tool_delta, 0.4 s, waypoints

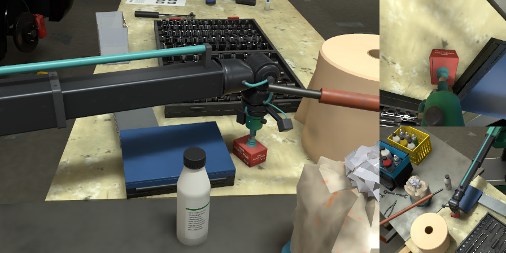R 160 578 801, 0 100 0, -66 0 -75, 0. Camera 618, 1 55 83, 100 -2 0

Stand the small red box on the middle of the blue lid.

R493507430
